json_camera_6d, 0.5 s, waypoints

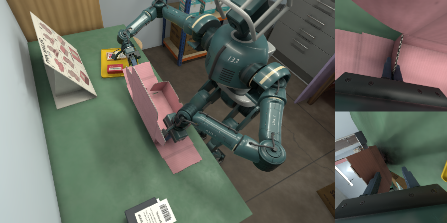R -150 -193 1077, 38 92 -9, -10 14 99, 57. L -6 115 933, -38 52 76, -45 -83 34, 2. Base. Camera 823, 7 -61 -79
{"right": {"position": [-0.150, -0.193, 1.077], "rotation": [-0.922, 0.361, -0.141, -0.097, 0.137, 0.986], "gripper": 0.057}, "left": {"position": [-0.006, 0.115, 0.933], "rotation": [-0.810, 0.212, -0.547, -0.447, -0.826, 0.342], "gripper": 0.002}, "base": [0.000, 0.000, 0.000]}

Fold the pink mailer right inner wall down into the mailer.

{"right": {"position": [-0.133, -0.160, 1.065], "rotation": [-0.909, 0.333, -0.252, -0.203, 0.176, 0.963], "gripper": 0.058}, "left": {"position": [-0.007, 0.117, 0.941], "rotation": [-0.836, 0.180, -0.518, -0.470, -0.722, 0.508], "gripper": 0.000}, "base": [0.000, 0.000, 0.000]}
